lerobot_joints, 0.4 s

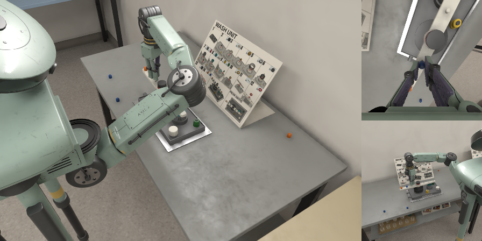R joints 9 114 -81 91 -66 97 152, 613 337 149, 0 0 -100, -91 -41 0, 14. Torso joints 616. Base. Camera 214 -572 824, 36 63 -69, 87 -50 0
{"j1.pos": 8.7, "j2.pos": 113.7, "j3.pos": -81.4, "j4.pos": 91.2, "j5.pos": -66.0, "j6.pos": 97.2, "j7.pos": 151.6, "grip.pos": 12, "t1.pos": 616.1, "forward.pos": 0.0, "left.pos": 0.0, "turn_left.pos": 0.0}

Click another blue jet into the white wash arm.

{"j1.pos": 8.9, "j2.pos": 113.6, "j3.pos": -81.6, "j4.pos": 91.6, "j5.pos": -66.1, "j6.pos": 96.9, "j7.pos": 151.8, "grip.pos": 7, "t1.pos": 616.0, "forward.pos": 0.1, "left.pos": 0.1, "turn_left.pos": 0.0}
